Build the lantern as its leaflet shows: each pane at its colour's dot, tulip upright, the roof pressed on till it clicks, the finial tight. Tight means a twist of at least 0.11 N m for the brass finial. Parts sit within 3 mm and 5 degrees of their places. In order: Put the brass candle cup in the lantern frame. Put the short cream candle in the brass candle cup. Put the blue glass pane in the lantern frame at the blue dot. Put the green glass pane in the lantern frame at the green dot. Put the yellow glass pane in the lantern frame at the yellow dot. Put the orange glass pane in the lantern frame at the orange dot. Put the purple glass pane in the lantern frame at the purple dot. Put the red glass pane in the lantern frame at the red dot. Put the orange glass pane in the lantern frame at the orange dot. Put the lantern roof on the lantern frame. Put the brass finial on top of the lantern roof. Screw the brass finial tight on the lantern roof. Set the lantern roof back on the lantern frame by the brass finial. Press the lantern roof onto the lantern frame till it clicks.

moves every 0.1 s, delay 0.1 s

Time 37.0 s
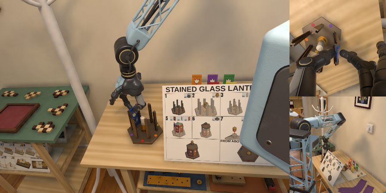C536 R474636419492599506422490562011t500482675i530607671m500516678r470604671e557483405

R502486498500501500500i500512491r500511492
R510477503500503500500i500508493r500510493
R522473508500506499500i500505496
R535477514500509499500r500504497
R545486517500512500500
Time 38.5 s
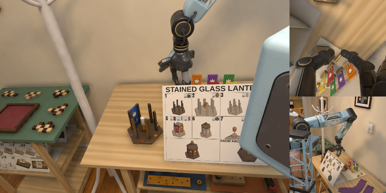C536 R531625441496599510464490593014t500480676i530625657m500517678r470624658e601465404

R554502519500514500500
R553502521500514500500
R552500522501514500500
R553500522501513500500
R554501521500513500500
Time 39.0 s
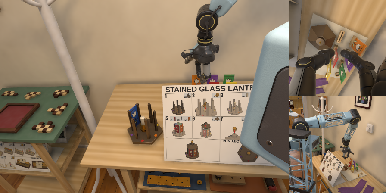C536 R559626452498600510488490599014t500480676i530625657m500517678r470624658e618465400

R554502520500514499500
R550504519501513499500
R546504516501512500500
R539504513500510500500
R533504511500509500500
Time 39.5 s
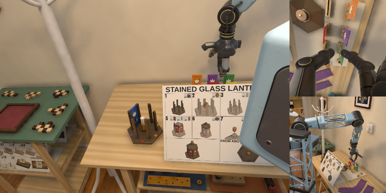C536 R585627462501600510510490599014t500480676i530625657m500517678r470624658e632468394

R522506508501506499500
R513508504501503499500
R505506502
hold
hold
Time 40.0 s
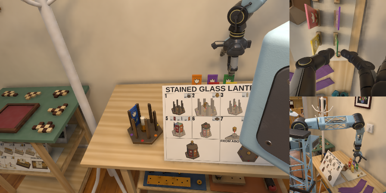C536 R596630466502600509520491598014t500480676i530625657m500517678r470624658e636472393

hold
hold
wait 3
R499505498
R499510499
R498514499
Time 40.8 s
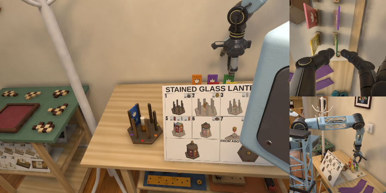C536 R596631466502600510519490598014t500480676i530625657m500517678r470624658e636473393

R498514499t500502500m500498500
R498512498t500505500m500495500
R498507498t500505500
R499504498t500505500m500495500
R499501498t500505500m500495500
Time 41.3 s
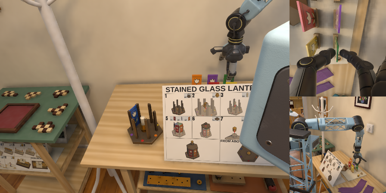C536 R596637467502600509519490598008t500483676i530625657m500514678r470624658e635478394

Rt500505500m500495500
Rt500505500m500495500
Rt500504498i500499501m500494497
Rt500507496i500496504m500487493r500496503
Rt500511494i500491507m500482490r500492507
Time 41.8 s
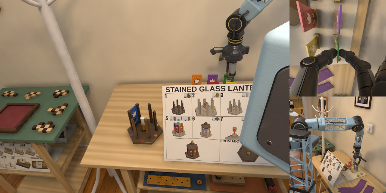C536 R596637467502600510519490598000t500487677i530625657m500510679r470624658e634478394

R500495498i500491507m500483492r500490508
R500486498t500511495i500492506m500483492r500493506
R500473498i500492506r500494504
R499460497i500492505r500495503
R498450497i500492505r500497502
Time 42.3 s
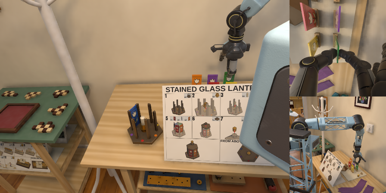C536 R596632467502599510520490598000t500488675i530613666m500509678r470612668e636474393

R497444497i500492505
R489448495i500492505r500503498
R474459489
R458474483
R449487479500499500500
